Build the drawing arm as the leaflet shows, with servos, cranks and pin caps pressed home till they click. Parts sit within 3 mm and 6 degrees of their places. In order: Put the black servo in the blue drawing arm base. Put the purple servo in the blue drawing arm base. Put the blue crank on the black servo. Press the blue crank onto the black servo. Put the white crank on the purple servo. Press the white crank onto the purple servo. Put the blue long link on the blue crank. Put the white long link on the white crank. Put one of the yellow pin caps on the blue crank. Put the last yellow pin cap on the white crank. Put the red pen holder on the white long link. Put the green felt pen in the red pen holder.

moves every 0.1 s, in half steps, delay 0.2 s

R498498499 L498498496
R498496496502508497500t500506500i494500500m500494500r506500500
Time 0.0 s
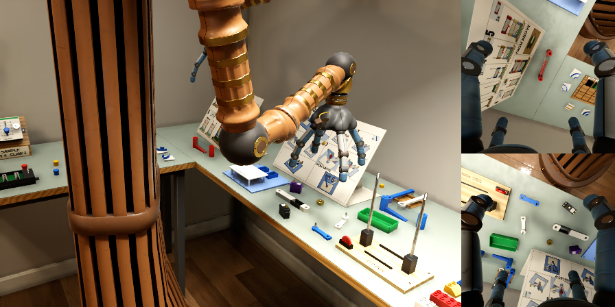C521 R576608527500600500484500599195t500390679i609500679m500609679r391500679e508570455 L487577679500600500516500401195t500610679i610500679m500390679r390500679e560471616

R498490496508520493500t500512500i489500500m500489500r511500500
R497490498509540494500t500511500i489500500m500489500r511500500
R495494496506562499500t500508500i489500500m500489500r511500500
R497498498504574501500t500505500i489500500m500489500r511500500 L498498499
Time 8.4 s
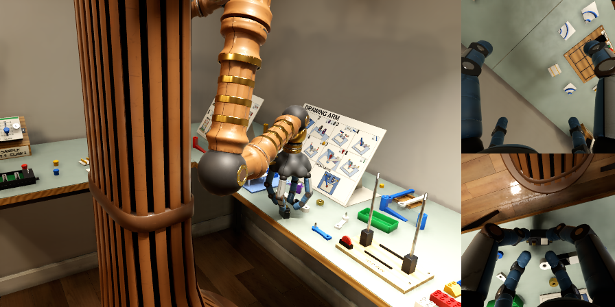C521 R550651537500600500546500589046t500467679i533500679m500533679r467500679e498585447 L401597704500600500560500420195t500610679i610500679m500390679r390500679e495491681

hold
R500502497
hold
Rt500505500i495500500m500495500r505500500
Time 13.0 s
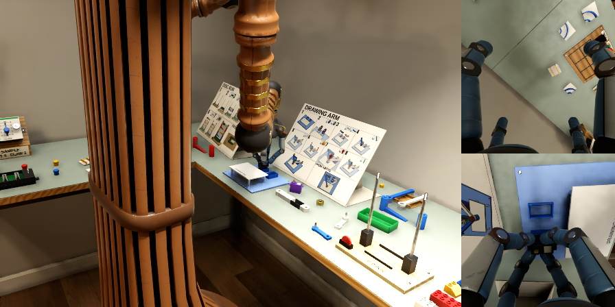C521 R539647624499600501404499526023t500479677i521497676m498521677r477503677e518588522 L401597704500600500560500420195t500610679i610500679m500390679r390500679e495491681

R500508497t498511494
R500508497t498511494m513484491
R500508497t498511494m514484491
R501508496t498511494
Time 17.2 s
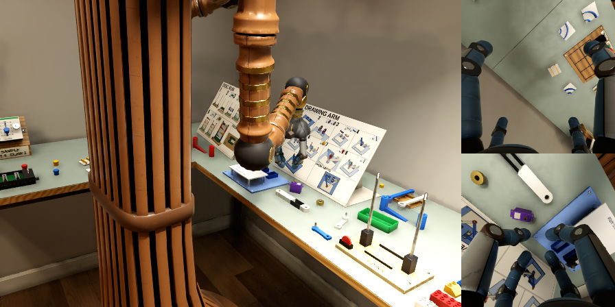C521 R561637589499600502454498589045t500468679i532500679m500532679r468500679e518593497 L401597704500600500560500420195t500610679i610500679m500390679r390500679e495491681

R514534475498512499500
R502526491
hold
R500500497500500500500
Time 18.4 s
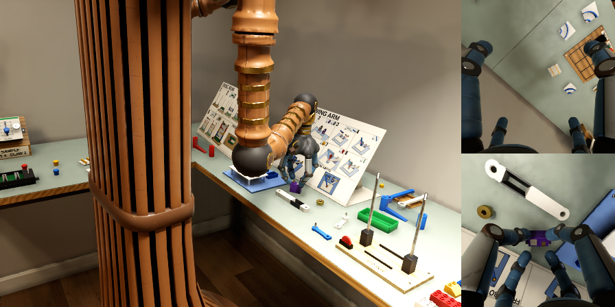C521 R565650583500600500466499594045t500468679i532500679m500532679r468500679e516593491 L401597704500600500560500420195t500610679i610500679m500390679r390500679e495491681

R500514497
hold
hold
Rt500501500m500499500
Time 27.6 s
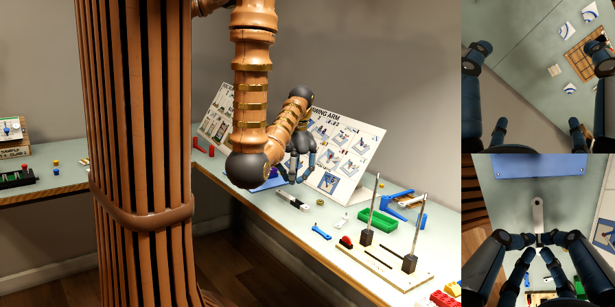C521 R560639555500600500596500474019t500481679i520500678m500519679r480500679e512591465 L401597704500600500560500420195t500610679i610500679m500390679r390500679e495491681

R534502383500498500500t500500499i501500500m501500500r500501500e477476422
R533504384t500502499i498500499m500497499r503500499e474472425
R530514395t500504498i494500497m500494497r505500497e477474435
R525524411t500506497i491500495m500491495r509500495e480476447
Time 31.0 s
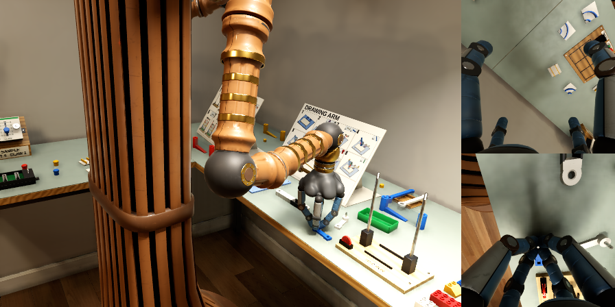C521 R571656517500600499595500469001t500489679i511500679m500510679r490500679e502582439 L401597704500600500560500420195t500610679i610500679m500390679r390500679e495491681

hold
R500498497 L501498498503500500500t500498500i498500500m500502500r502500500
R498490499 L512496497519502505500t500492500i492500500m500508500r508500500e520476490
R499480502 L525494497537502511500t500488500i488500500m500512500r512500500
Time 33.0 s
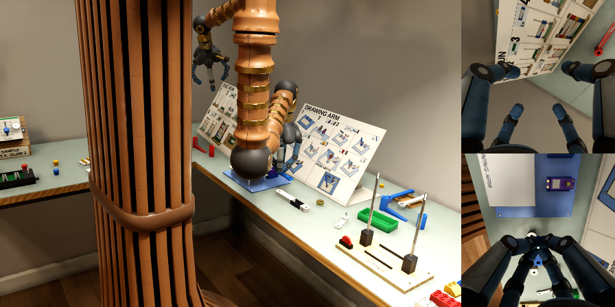C521 R547637590502600500598498478001t500489679i511500679m500510680r489500679e516593493 L484582716515588545513544411094t500563679i551500679m500449679r449500679e545472625

R459482612503496500500i489500494 L618478517502530504500t500487500i487500500m500513500r513500500
R459484612503496500500 L616478516502530504500t500487500i487500500m500513500r513500500
R461486614503496500500t500507496 L616476516504530505500t500487500i487500500m500513500r513500500
R464492606503496500500 L617476514504528505500t500487499i487500499m500513499r513500499
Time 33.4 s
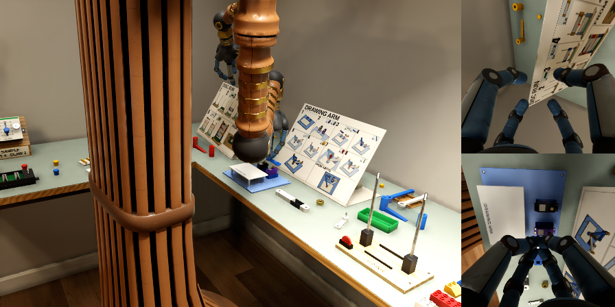C521 R538634615503600500598498482001t500489679i510500679m500510680r489500679e516590516 L511578720522588542491545411062t500546679i536500680m500464679r464500679e548468614

R470508583 L620476514505528504500t500487499i493500499m500507499r507500499
R479526557 L615484515505528504500t500488499i494500499m500506499r506500499e507510478
R489532527 L600522511506528505500t500492500i499500500m500501500r501500500
R495528506 L577562508504526508500t500495497i487500494m500513494r513500494
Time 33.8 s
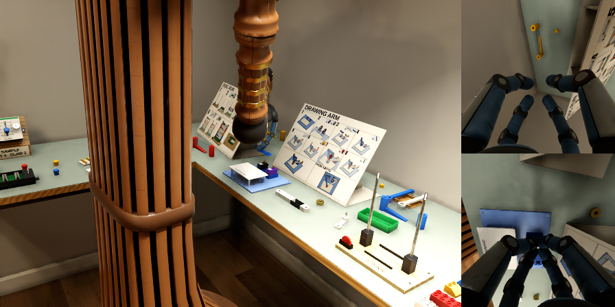C521 R532636635503600500599497484001t500490679i510500679m500510680r489500679e516584533 L537574723527588539470546417034t500529678i524500679m500476679r476500679e549466607

R500518497503500500500 L542596504493526515500t500500501i499500500m500501500r501500500
L513614503485524523500t500500501i499500500m500501500r501500500
L499622502481524525500t500489495i488500493m500512493r512500493
L499620502478524526500t500499500i503500501m500497501r497500501
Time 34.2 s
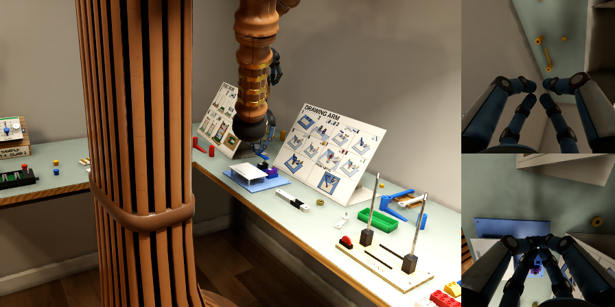C521 R532640636503600501599497484001t500490679i510500679m500510680r489500679e515584533 L548594725523593530449537423026t500526679i520500677m500480677r480500677e549481612

L500620500476522525500t500499500i499500500m500501500r501500500
L501620498475520523500t500493497i490500495m500510495r510500495
L500618497477518520500t500502501i503500502m500497502r497500502
Ri489499493r506500497 L498614499482516514500t500496499i495500498m500505498r504500498
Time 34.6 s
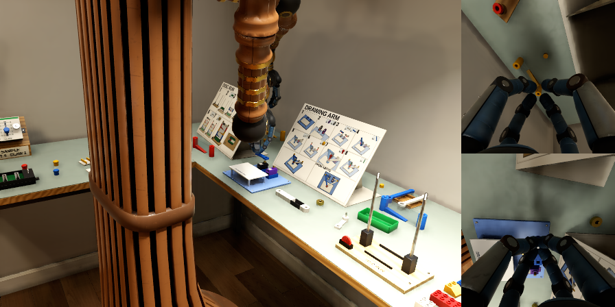C521 R532640636503600501599497484001t500490679i510500679m500510680r489500679e515584532 L548621725507599509431511429014t500519676i514500675m500486675r486500675e543501626

L500606497490514507500t500505504i510499505m500490505r490499505
L500592497497510500500
L501568496
L500544497502502497500
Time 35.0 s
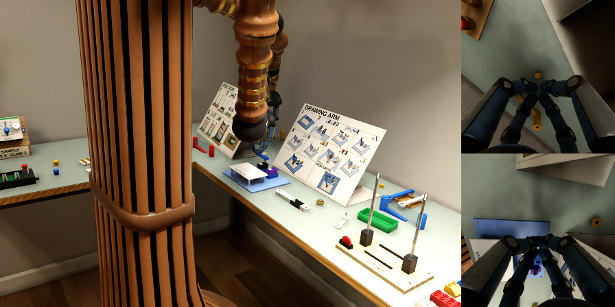C521 R532640636503600501599497484001t500490679i510500678m500510680r489500679e515584532 L548646725499600499423499436020t500521678i519500678m500481678r481500678e531519637

L501518498
hold
L500496497
hold
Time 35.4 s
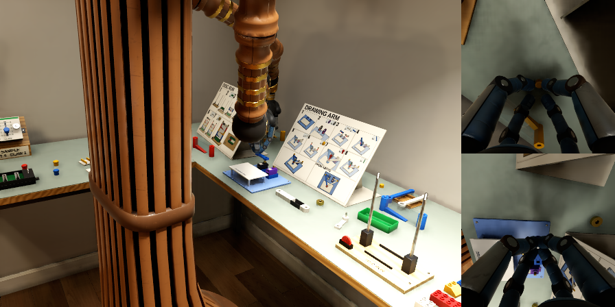C521 R532640636503600501599497484001t500490679i510500678m500510680r489500679e515584532 L548652725500600500423500436024t500522679i522500679m500478679r478500679e528524639

hold
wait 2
L498494496
hold
hold
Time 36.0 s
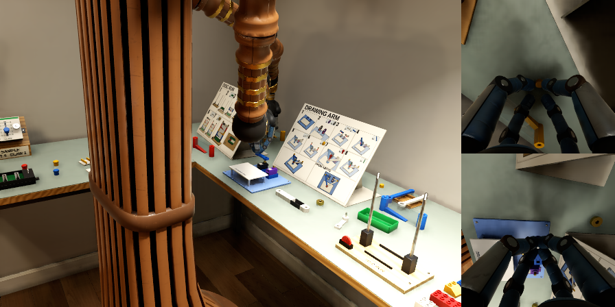C521 R532640636503600501599497484001t500490679i510500678m500510680r489500679e515584532 L548652725500600500423500436024t500522679i522500679m500478679r478500679e529523639

Ri489500493m502490494
hold
hold
R498500499496504499500
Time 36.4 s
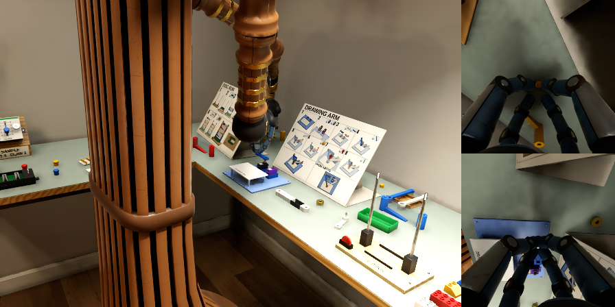C521 R532640636503600501599497484001t500490679i510500678m500510680r489500679e515584532 L548651724500600500423500436024t500522679i522500679m500478679r478500679e529523639

R498502499493508500500
R500502500493508500500
R500504497494506498500
R498504499
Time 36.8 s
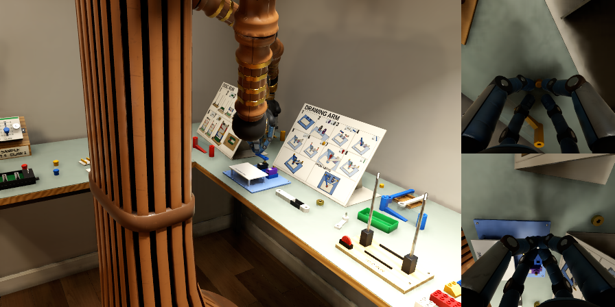C521 R532641636503600498598496480001t500490679i510500678m500510679r489500679e515582535 L548651725500600500423500436024t500522679i522500679m500478679r478500679e529523639

R500506497
R500506497
R500506497
R500504497
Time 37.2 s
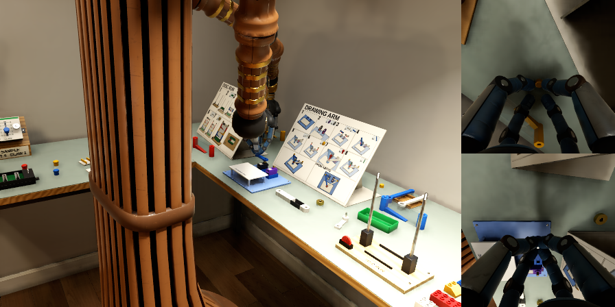C521 R532642636504600495597495478001t500490679i510500678m500510679r489500679e515582536 L548651725500600500423500436024t500522679i522500679m500478679r478500679e529523638

R500504497
R500504497
hold
hold
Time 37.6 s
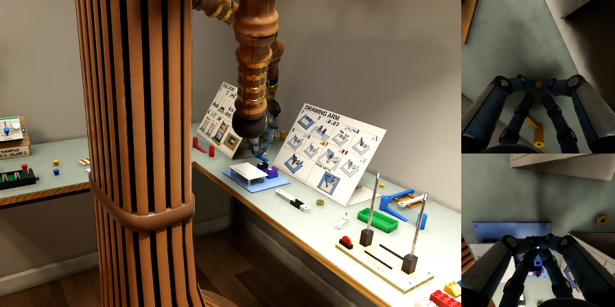C521 R532644637504600495597495478001t500489679i510500678m500510679r489500679e515582536 L548651725500600500423500436024t500522679i522500679m500478679r478500679e529523639

R500500497
R497500498
hold
hold
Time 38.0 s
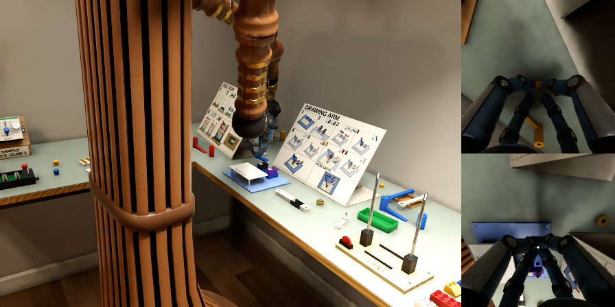C521 R531644637504600495597495478001t500489679i510500678m500510679r489500679e515582536 L548651725500600500423500436024t500522679i522500679m500478679r478500679e529523639

hold
Rt500505497i492500495m502493496r505500497
Rt500502499i497500499m501498499r502500499
Rt500499500i501500500m500501500r499500500
Rt500499500i501500500m500501500r499500500
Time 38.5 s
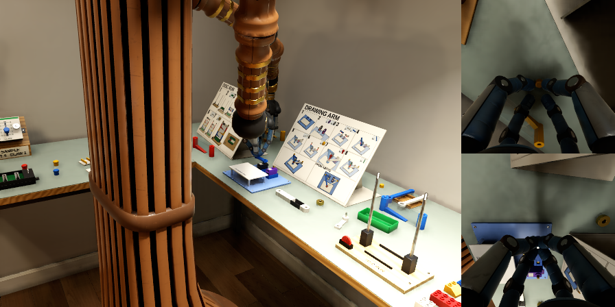C521 R531644636504600496597495478001t500489679i511500678m500510679r489500679e515582536 L548651724500600500423500436024t500522679i522500679m500478679r478500679e529523639

Rt500498500i502500500m500501500r498500500
Rt500497500m500502500r497500500
Rt500494500i505500500m500507499r494500500
Rt500493500i507500500m500508499r493500500
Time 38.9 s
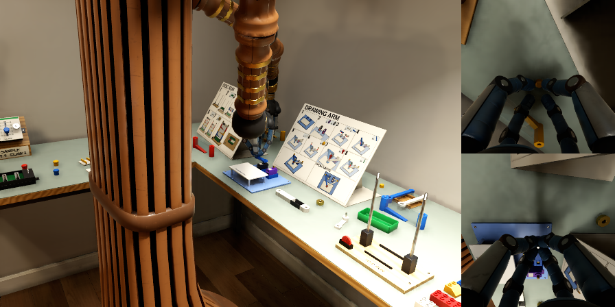C521 R531644637504600496597495478005t500487679i513500679m500512680r487500679e515582536 L548651725500600500423500436024t500522679i522500679m500478679r478500679e529523639

hold
hold
R500496497
R503484490
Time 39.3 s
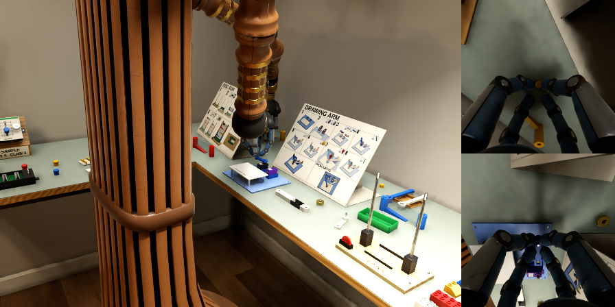C521 R531644637504600496597495478020t500480679i519500679m500520679r481500679e515582536 L548651725500600500423500436024t500522679i522500679m500478679r478500679e529523639

R506472479502500501500
R512480464502500504500
R519494449502500504500
R522504444505500504500
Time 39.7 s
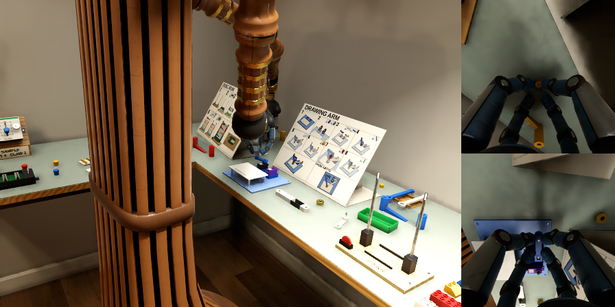C521 R532640634503600497598496478021t500480679i520500679m500520679r480500679e516584532 L548652725500600500423500436024t500522679i522500679m500478679r478500679e529523639

R521510446505500504500
R517514455
R511514466500500503500
R507510480
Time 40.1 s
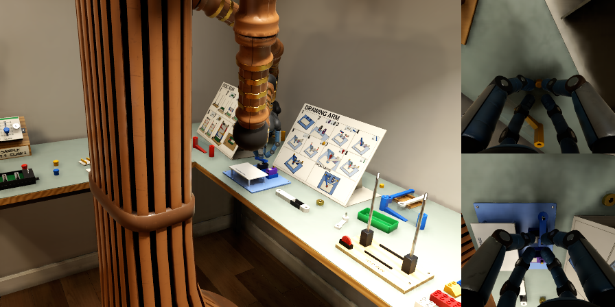C521 R537641623501600500598499478021t500480679i520500679m500520679r480500679e516588521 L548651724500600500423500436024t500522679i522500679m500478679r478500679e529523639

R503504492500500500500
hold
hold
hold
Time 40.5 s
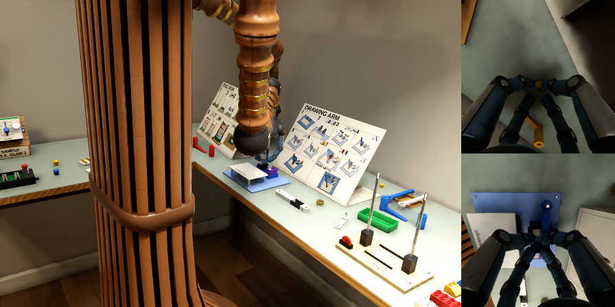C521 R538643620500600500598500478021t500480679i520500679m500520679r480500679e517589518 L548652725500600500423500436024t500522679i522500679m500478679r478500679e529523639

hold
R501500498
R502502497501500498500
R502504497
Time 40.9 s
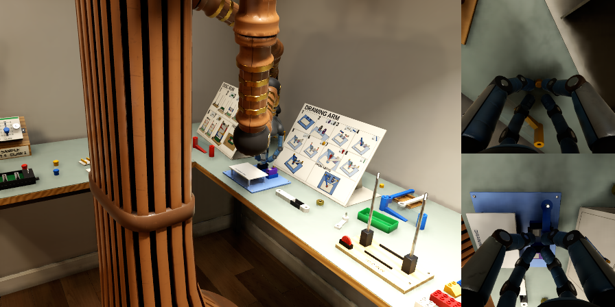C521 R538643620500600500598500478021t500480679i520500679m500520679r480500679e517589518 L548651724500600500423500436024t500522679i522500679m500478679r478500679e529523639

R500504497
R500504497
R498504496
R498506496i502500501
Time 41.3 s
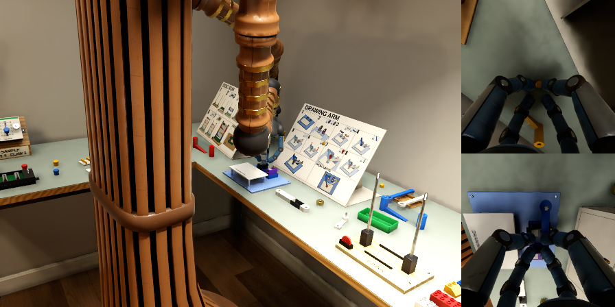C521 R538644620500600500598500478021t500480679i519500678m500520679r480500679e517589518 L548651724500600500423500436024t500522679i522500679m500478679r478500679e529523639

hold
R500498497500500500500i503499502
Ri504499502
hold
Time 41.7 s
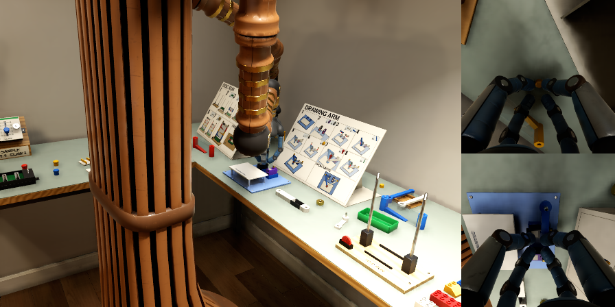C521 R538644620501600501598500478021t500480679i518500678m500520679r480500679e516589518 L548651725500600500423500436024t500522679i522500679m500478679r478500679e529523639

hold
Ri503500502
hold
R499498494i503500502
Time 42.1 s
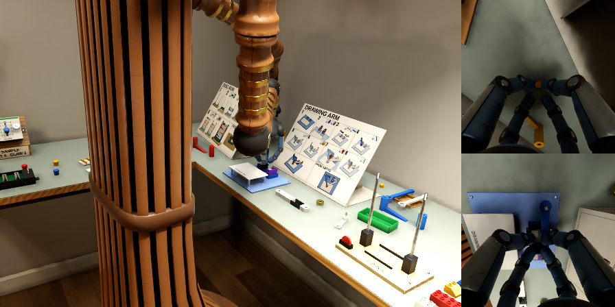C521 R538644620501600501598500478021t500480679i520500678m500520679r480500679e517589518 L548651724500600500423500436024t500522679i522500679m500478679r478500679e529523639

R499484494497500500500i504500502
R503464492t500502500i500500501m500498500r502500500
R519446475500490500500t500503499i495500498m500497499r504500498
R537442445500478500500t500502500i496500499m500499500r502500500
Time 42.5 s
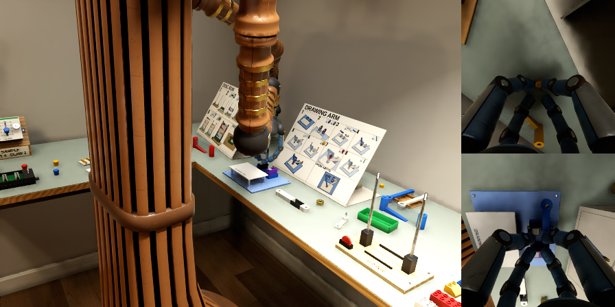C521 R538641619500600500598499478020t500480679i522500680m500520679r480500679e517589519 L548652725500600500423500436024t500522679i522500679m500478679r478500679e529523639

R555464418500464500500t500501500m500499500r501500500
R568490401500450500500i499500500
R571506393498438499500
R572508396498432499500
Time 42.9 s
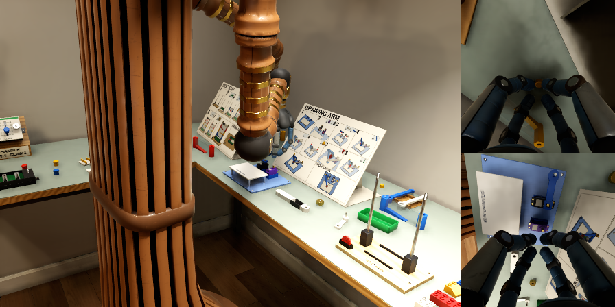C521 R549633603500600501600500505017t500482679i518500679m500518679r482500679e518592507 L548651724500600500423500436024t500522679i522500679m500478679r478500679e529523639

R569510399498430499500
R565510401497430498500
R564508403497430498500
R564508406498430499500
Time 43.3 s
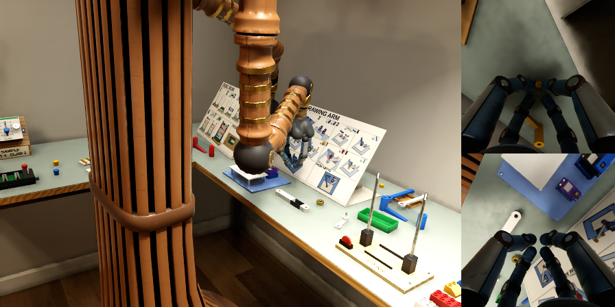C521 R564635581501600501584499555016t500482679i518500679m500518679r482500679e517593492 L548651724500600500423500436024t500522679i522500679m500478679r478500679e529523639

R563508407498430499500e502500454
R564510403498430499500e513498450
R568510398498428499500e514496448
R573508395498434499500e508496456
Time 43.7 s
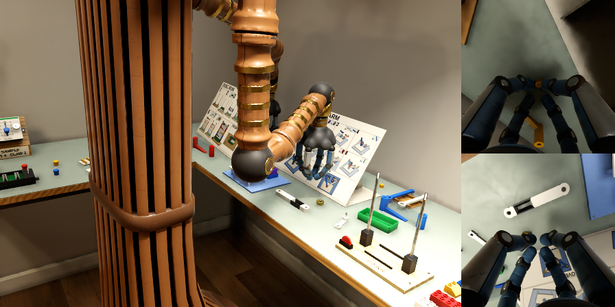C521 R578637561501600501544499590016t500482679i518500679m500518679r482500679e517593480 L548651724500600500423500436024t500522679i522500679m500478679r478500679e529523639

R572510396498440499500e504496465
R564520406498450499500e502496471
R554530420498462499500
R532536451500478497500
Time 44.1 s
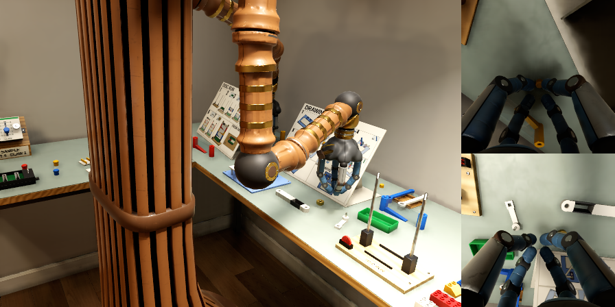C521 R594640539500600501499499600016t500482679i518500679m500518679r482500679e518592470 L548651724500600500423500436024t500522679i522500679m500478679r478500679e529523639

R511534478500492497500
R500520493
hold
R497500500500500500500
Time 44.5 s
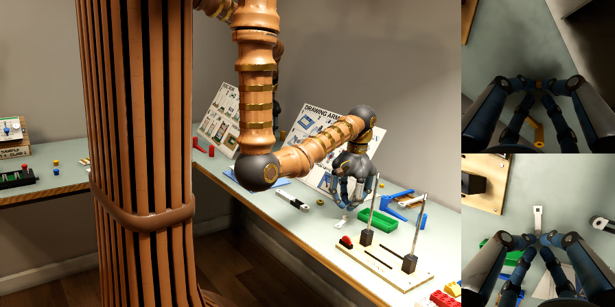C521 R598647532501600501489499599016t500482679i518500679m500518679r482500679e517592467 L548651724500600500423500436024t500522679i522500679m500478679r478500679e529523639

hold
hold
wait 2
R497498500
hold
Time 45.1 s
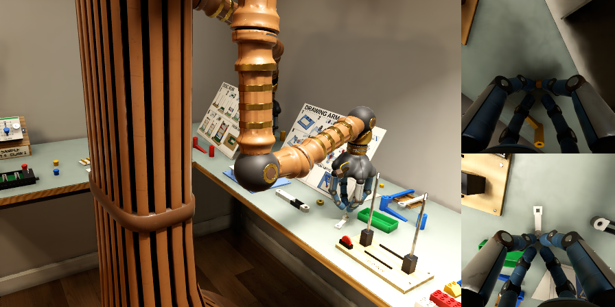C521 R598647532500600501489499599016t500482679i518500679m500518679r482500679e517592467 L548651724500600500423500436024t500522679i522500679m500478679r478500679e529523639

R499498502
hold
hold
R497502498
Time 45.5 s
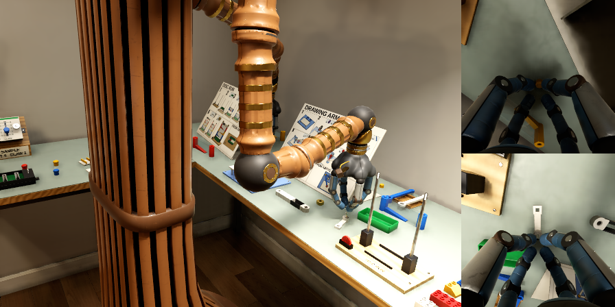C521 R598646532500600501489499599016t500482679i518500679m500518679r482500679e517592467 L548651724500600500423500436024t500522679i522500679m500478679r478500679e529523639

R497518498500498500500
R500534497
R500534500
R498524499
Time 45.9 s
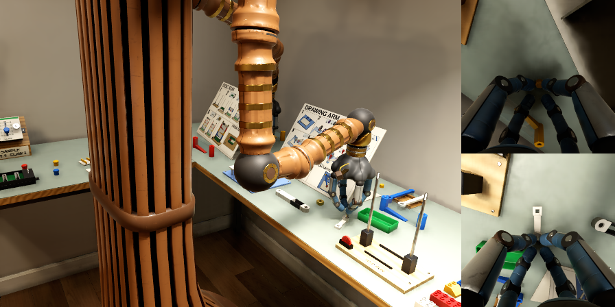C521 R598651532500600500488500599016t500482679i518500679m500518679r482500679e517592467 L548651724500600500423500436024t500522679i522500679m500478679r478500679e529523639

R498512499
hold
hold
Rt500503500i497500500m500498500r503500500
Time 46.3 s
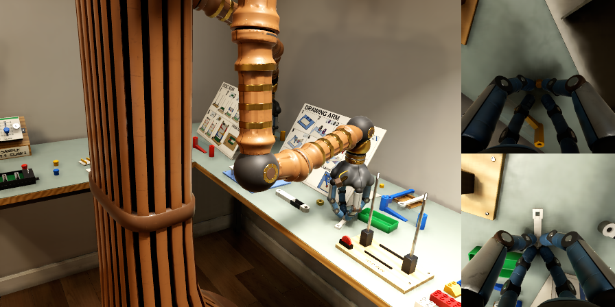C521 R598654532500600501488500599016t500482679i518500679m500518679r482500679e517592467 L548651724500600500423500436024t500522679i522500679m500478679r478500679e529523639

Rt500505500i495500500m500495500r505500500
Rt500505500i494500500r505500500
Rt500505500i494500500m500495500r506500500
Rt500505500i494500500m500495500r506500500
Rt500506499i493500499m500495500r507500499
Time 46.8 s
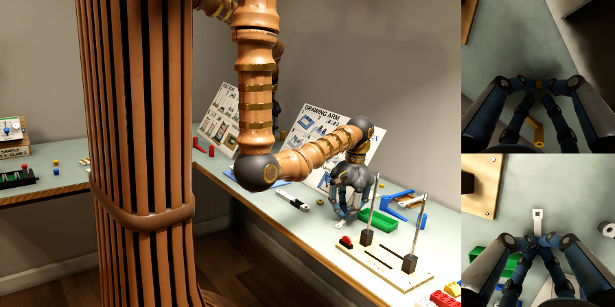C521 R598654532500600501488499599007t500487679i513500680m500514679r487500679e517592466 L548651724500600500423500436024t500522679i522500679m500478679r478500679e529523639

Rt500501499m500493499r503500498
Rt500503498i494500497m500496498r506500497
Rt500507496i490500494m500492495r510500494
Rt500509496i488500493m500491494r513500493
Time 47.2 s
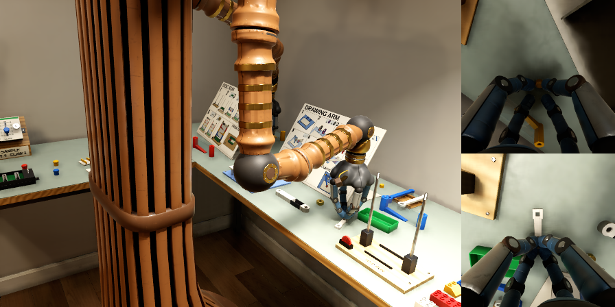C521 R598654532500600501488499599003t500489680i510500681m500511681r488500681e517592466 L548651724500600500423500436024t500522679i522500679m500478679r478500679e529523639

Rm500490494r513500493
hold
hold
Rr513499493
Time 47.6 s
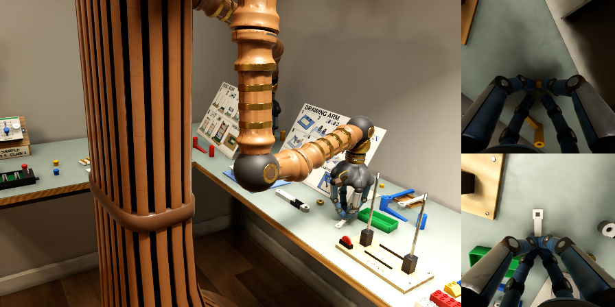C521 R598654532500600501488499599001t500490680i510500680m500511680r489500680e517592466 L548651724500600500423500436024t500522679i522500679m500478679r478500679e529523639

R498498499
hold
R498494499
R497476500
R494460508500506500500
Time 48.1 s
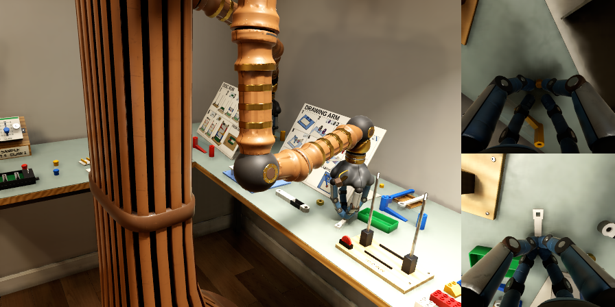C521 R598653532500600501488499599001t500490680i510500680m500511680r489500680e517592466 L548651724500600500423500436024t500522679i522500679m500478679r478500679e529523639

R477450533500522500500
R459450557500540500500
R446460577498556499500
R442472586500566500500
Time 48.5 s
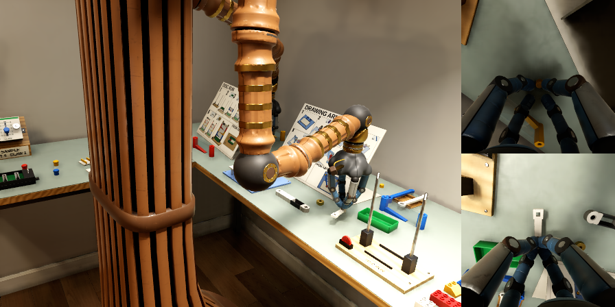C521 R592643541501600501510499599001t500490680i510500680m500511680r489500680e517592470 L548651724500600500423500436024t500522679i522500679m500478679r478500679e529523639

R443478588502572501500
R446480580502574501500
R450482575500572500500
R451484574502572501500
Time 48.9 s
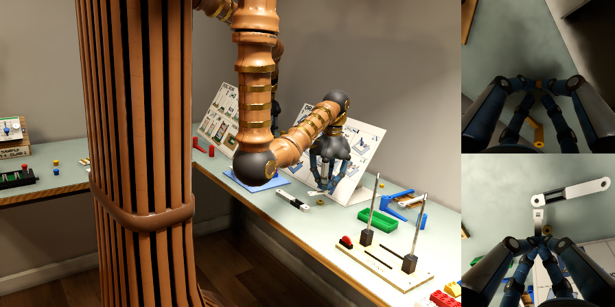C521 R582639558502600500555499583001t500490680i510500680m500511680r489500680e517593479 L548651724500600500423500436024t500522679i522500679m500478679r478500679e529523639

R451484574502572501500
R449482574502572501500
R446480577503574500500
R442482582503572500500
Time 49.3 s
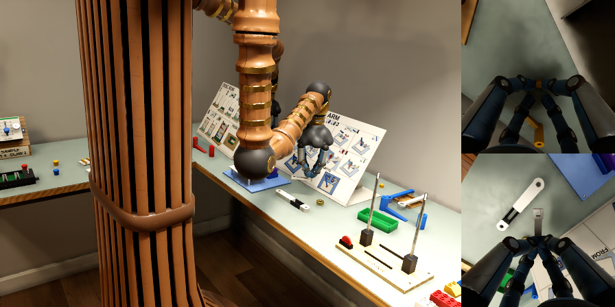C521 R571635575502600500591499542001t500490680i510500680m500511680r489500680e517593490 L548651724500600500423500436024t500522679i522500679m500478679r478500679e529523639

R439484587502568501500
R439486587502564501500
R451504571503546500500
R466524547503528500500
